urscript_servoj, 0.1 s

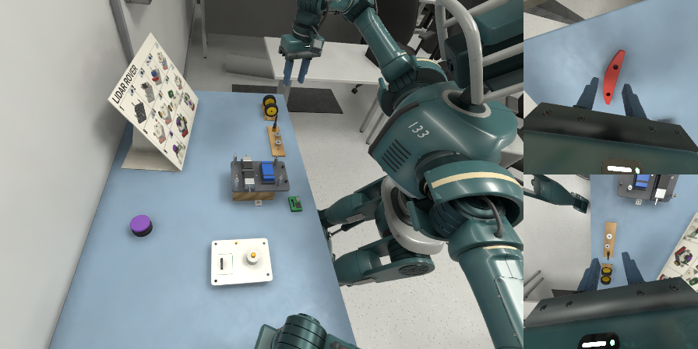R joints 125 43 -98 105 -61 99 -61, 400 -171 296, 0 0 -100, 83 56 0, 40. L joints 79 94 -90 109 87 -79 -87, 338 480 44, 0 0 -100, 98 -21 0, 43. Torso joints 384. Base. Camera 436 550 675, 0 -66 -75, -98 -14 12
servoj([2.1888, 0.7448, -1.7116, 1.8288, -1.0608, 1.7266, -1.0675]) # right
rq_move(163) # right
servoj([1.3792, 1.6421, -1.5772, 1.9053, 1.5213, -1.3764, -1.5193]) # left
rq_move(155) # left
set_torso([0.384])
set_base([0.000, 0.000, 0.0000])

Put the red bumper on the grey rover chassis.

servoj([1.3707, 1.6386, -1.5846, 1.9036, 1.5161, -1.3610, -1.5164]) # left
